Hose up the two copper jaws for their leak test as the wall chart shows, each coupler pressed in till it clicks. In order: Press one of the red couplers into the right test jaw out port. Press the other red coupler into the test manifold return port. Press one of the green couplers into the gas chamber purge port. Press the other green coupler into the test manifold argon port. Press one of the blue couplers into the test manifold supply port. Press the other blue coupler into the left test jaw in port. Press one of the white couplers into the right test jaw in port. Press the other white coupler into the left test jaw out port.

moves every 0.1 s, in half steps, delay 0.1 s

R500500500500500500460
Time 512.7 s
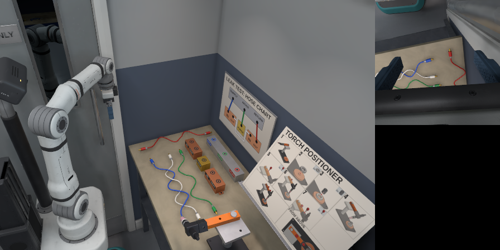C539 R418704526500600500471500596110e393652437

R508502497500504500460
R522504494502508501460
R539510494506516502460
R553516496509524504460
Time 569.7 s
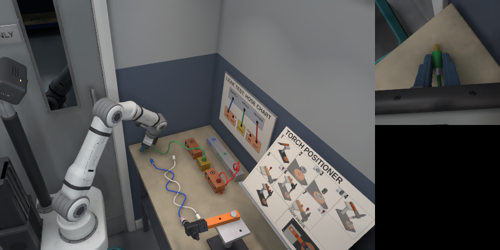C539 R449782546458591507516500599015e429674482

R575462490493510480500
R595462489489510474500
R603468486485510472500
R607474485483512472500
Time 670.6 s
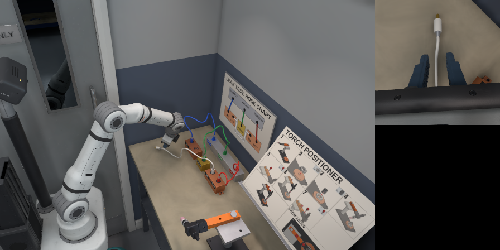C539 R481768541476592531543482589026e435670469

R468522532488516525500
R478520523491510518500
R486514514496504509500
R493508506498500504500
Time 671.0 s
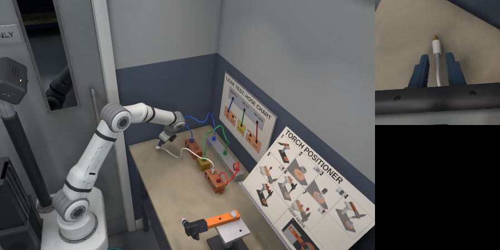C539 R475772547463590525554499584026e438675476

hold
R500500500500500500500
hold
hold
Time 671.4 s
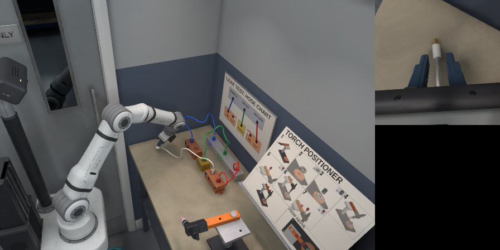C539 R474773548462589525555500584026e438676477

hold
R495510502500500500510
R487520506500498500500
R481530510
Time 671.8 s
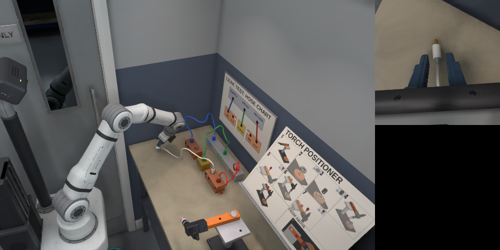C539 R473774548462589525555500584026e439676477

R480534511502496501500
R486530507
R497526503
R501518498
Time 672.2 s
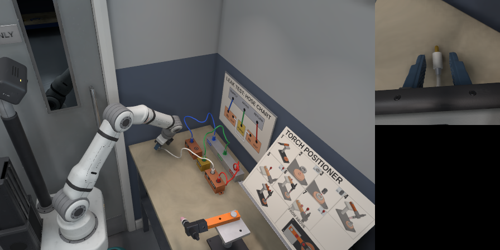C539 R470781550461589525553500585036e439678480

R503512497
hold
hold
R500500500500500500464
hold
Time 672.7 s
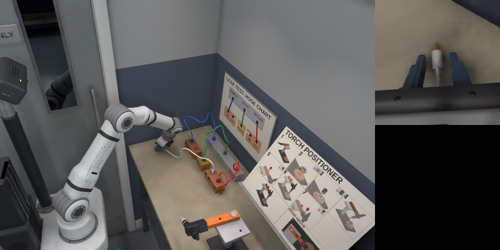C539 R470783550461589525553500585036e440679480

hold
hold
hold
hold
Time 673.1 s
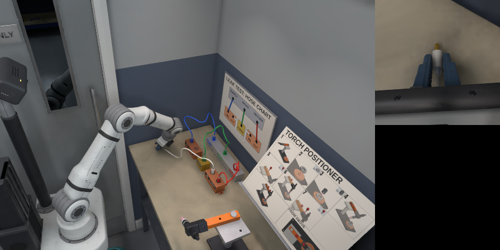C539 R470783550461589525553500585015e440679480

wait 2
R503490499501498498500
R508478497501496492500
R515466495502492484500
R518462492501486477500
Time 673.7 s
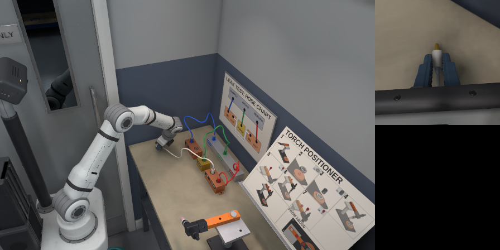C539 R471781550463589525552498586015e439678480

R522462487499480471500
R526466485498478469500
R529468482496478468500
R531472478494480467500
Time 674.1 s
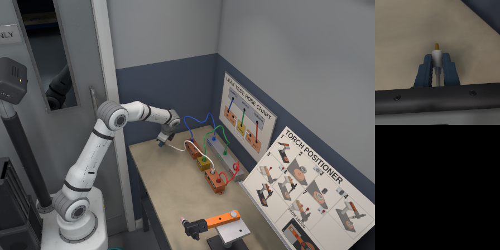C539 R476774547477595521539489591015e434673476

R531472476494480467500
R534474475494480467500
R536476474492480467500
R539476473492480467500
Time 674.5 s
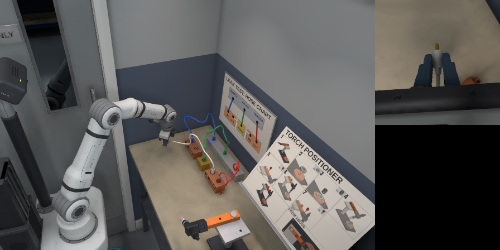C539 R483768543498599515522485596015e429668472

R541478473492480467500
R543480474492480467500
R548480478492482467500
R551480480493482465500
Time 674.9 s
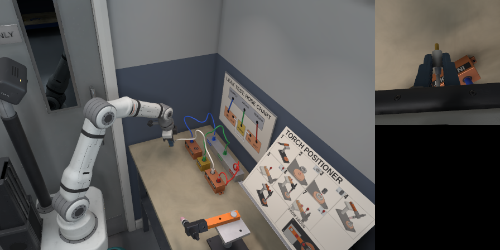C539 R491764537519597511504488599015e425665469

R554484483495480465500
R556486490494480467500
R561488499496480468500
R565490505496478466500
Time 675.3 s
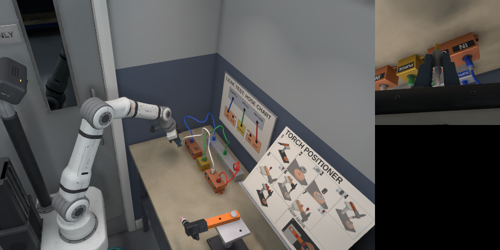C539 R502760534541591512488493599015e424664467

R565496511498476467500
R563500519501474470500
R559508524501476477500
R552514521501480481500
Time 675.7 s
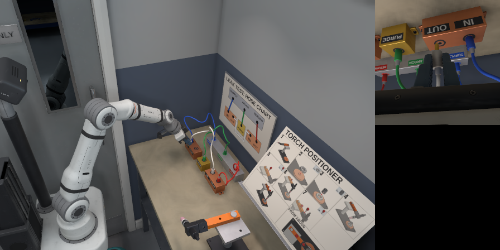C539 R516759537557580519470499595015e427666468

R533516515501486487500
R518512509
hold
R502502501
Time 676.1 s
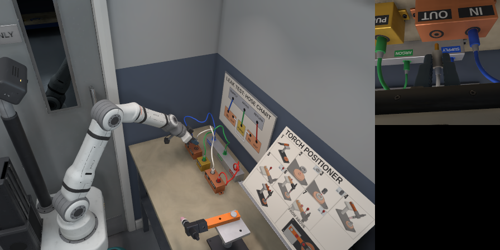C539 R524762540562574526460502592015e432669470

hold
hold
R500506500
R500514500501498498500
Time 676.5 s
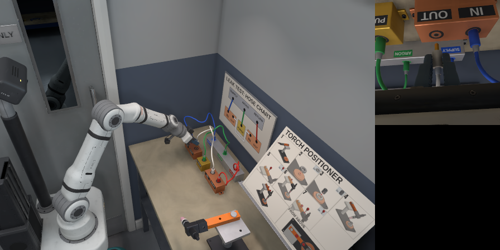C539 R524762540562574526460502592015e432669471

R498520499
R498520499503500499500
R498520499
R500522500
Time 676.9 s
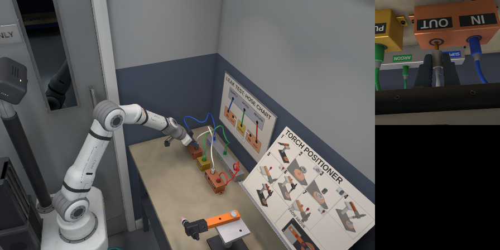C539 R524766540563573527460501592015e433670471

R500522500
R500528500499500502500
R500532500
R500532500
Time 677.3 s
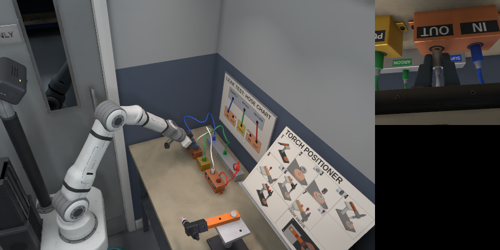C539 R524769540564572527460501592015e434671473

R500532500
hold
R498514499
R498506499
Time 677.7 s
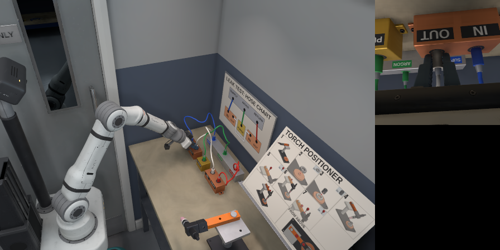C539 R524770540564572528460501592015e435672473

R498500499
R498498499
R498496499
hold
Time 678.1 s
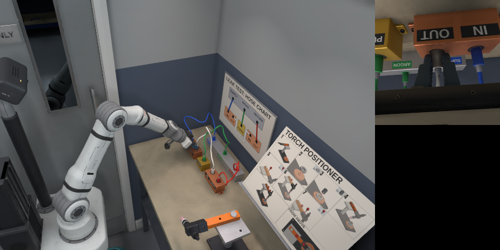C539 R524770540563573527460501592015e434671473

hold
R498496499500500500511
hold
hold
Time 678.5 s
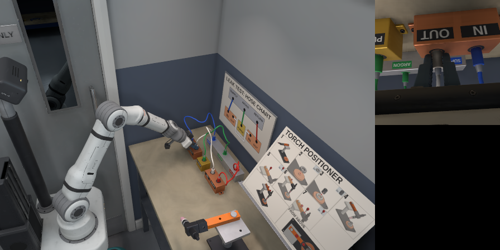C539 R524770540563573527460501592015e434671473

hold
R498500499
R491492496
R476482490500500500534
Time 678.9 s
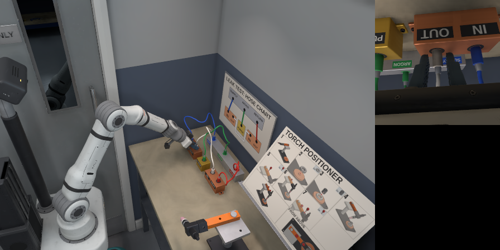C539 R523770540563573527460501592026e434671473

R454466481
R436452472498500499500
R421442466
R417442466
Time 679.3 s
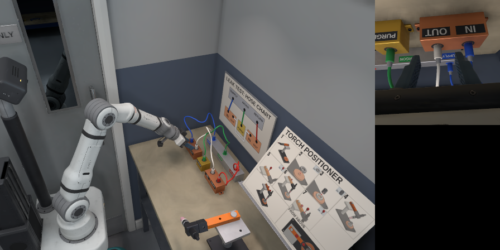C539 R513762536563573527460501592057e427665467

R428452471500498500500
R446466478
R486492492
R519512507
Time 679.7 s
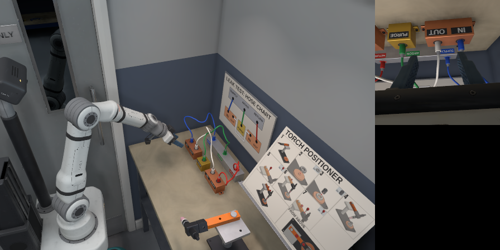C539 R500753530563573527459501591060e414658457

R533522513499502502500
R524516510
R511506504
hold
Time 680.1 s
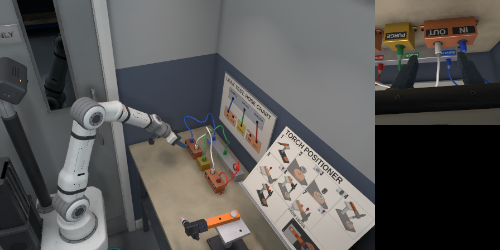C539 R505756532563573527460501592060e418659460

hold
hold
hold
hold
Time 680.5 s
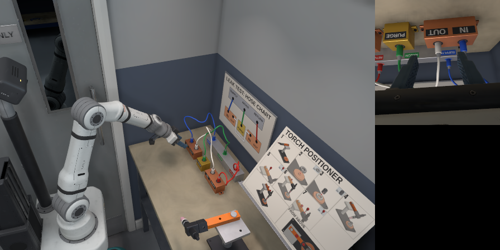C539 R505756532563573527460501592060e418660460

hold
hold
hold
hold
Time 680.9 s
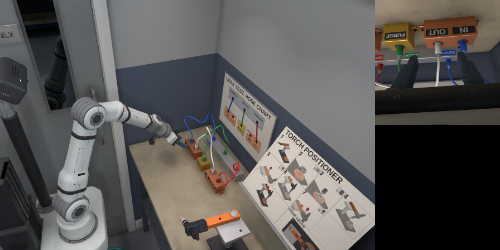C539 R505756532563573527460501592060e418660460

done
